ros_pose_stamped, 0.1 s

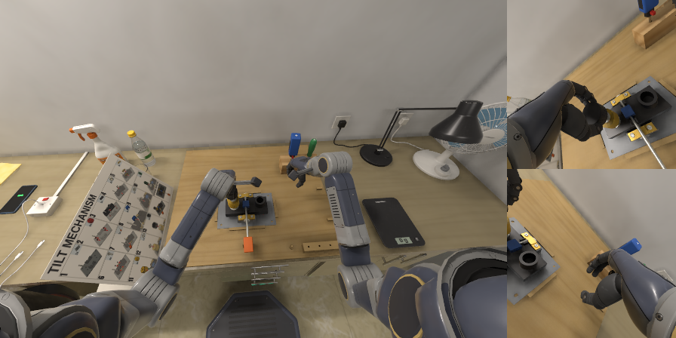R 524 -200 185, 0 0 -100, 96 28 0, 37, tips 15 21 124, 24 73 125, 6 73 125, -10 41 66, -21 39 60. L 498 50 169, 0 0 -100, -100 0 0, 38, tips 15 -19 124, 24 -72 125, 6 -73 125, -10 -43 56, -22 -41 51. Base. Head -4 50. Camera 110 -6 758, 64 -5 -77, -7 -100 0
right_pose: {position: {x: 0.5239, y: -0.1998, z: 0.1848}, orientation: {x: 0.599, y: 0.800, z: 0.003, w: 0.001}}
right_gripper: {position: 0.0373}
right_thumb: {thumb_x: 0.0149, thumb_y: 0.0208, thumb_z: 0.1242}
right_index: {index_x: 0.0235, index_y: 0.0730, index_z: 0.1249}
right_middle: {middle_x: 0.0064, middle_y: 0.0732, middle_z: 0.1252}
right_ring: {ring_x: -0.0099, ring_y: 0.0407, ring_z: 0.0663}
right_little: {little_x: -0.0215, little_y: 0.0391, little_z: 0.0598}
left_pose: {position: {x: 0.4985, y: 0.0496, z: 0.1694}, orientation: {x: -0.707, y: 0.707, z: 0.000, w: 0.001}}
left_gripper: {position: 0.0382}
left_thumb: {thumb_x: 0.0150, thumb_y: -0.0189, thumb_z: 0.1242}
left_index: {index_x: 0.0238, index_y: -0.0716, index_z: 0.1253}
left_middle: {middle_x: 0.0062, middle_y: -0.0727, middle_z: 0.1249}
left_ring: {ring_x: -0.0097, ring_y: -0.0434, ring_z: 0.0555}
left_little: {little_x: -0.0219, little_y: -0.0413, little_z: 0.0513}
base: {forward: 0.0000, left: 0.0000, turn_left: 0.000}
head: {pan: -0.074, tilt: 0.871}

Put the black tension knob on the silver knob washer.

right_pose: {position: {x: 0.5241, y: -0.1998, z: 0.1847}, orientation: {x: 0.599, y: 0.800, z: 0.003, w: 0.001}}
right_gripper: {position: 0.0377}
right_thumb: {thumb_x: 0.0143, thumb_y: 0.0214, thumb_z: 0.1243}
right_index: {index_x: 0.0235, index_y: 0.0730, index_z: 0.1250}
right_middle: {middle_x: 0.0059, middle_y: 0.0736, middle_z: 0.1252}
right_ring: {ring_x: -0.0099, ring_y: 0.0407, ring_z: 0.0665}
right_little: {little_x: -0.0213, little_y: 0.0391, little_z: 0.0598}
left_pose: {position: {x: 0.4963, y: 0.0474, z: 0.1658}, orientation: {x: -0.707, y: 0.707, z: 0.001, w: 0.000}}
left_gripper: {position: 0.0233}
left_thumb: {thumb_x: 0.0173, thumb_y: -0.0477, thumb_z: 0.1162}
left_index: {index_x: 0.0218, index_y: -0.0577, index_z: 0.1221}
left_middle: {middle_x: 0.0060, middle_y: -0.0595, middle_z: 0.1205}
left_ring: {ring_x: -0.0098, ring_y: -0.0437, ring_z: 0.0553}
left_little: {little_x: -0.0215, little_y: -0.0413, little_z: 0.0514}
